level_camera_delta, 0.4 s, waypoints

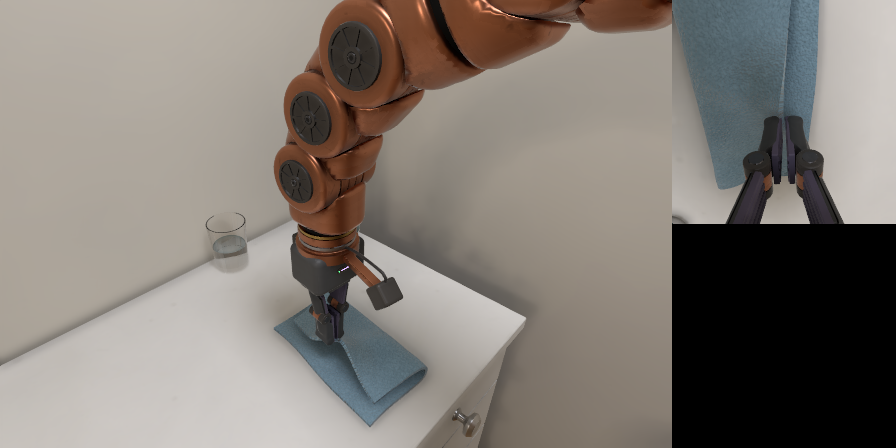R -10 408 398, 0 100 0, -75 0 -66, 2. Camera 1326, 0 54 84, 100 1 0

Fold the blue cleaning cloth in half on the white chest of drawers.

R484525485500500500503
